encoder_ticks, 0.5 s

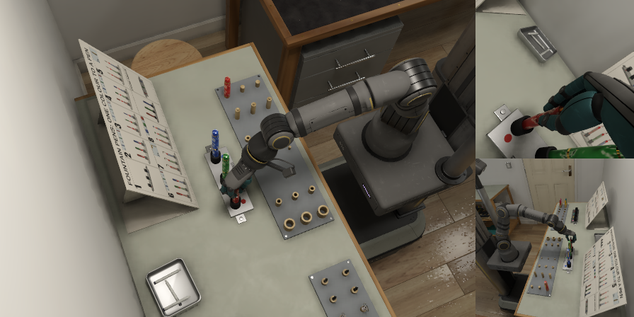R joints -33 16 -36 94 24 39 -22, 562 47 955, 0 0 -100, 99 17 0, 5, tips 15 30 105, 18 48 106, 3 46 105. Torso joints 433. Base. Camera 776 476 2148, -19 -39 -90, -92 38 3
1669,2230,1633,3112,2315,2487,1793,5,15,30,105,18,48,106,3,46,105,433,0,0,2048

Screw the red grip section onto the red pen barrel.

1700,2231,1656,3109,2355,2493,1728,0,15,31,104,18,47,105,3,47,105,433,0,0,2048
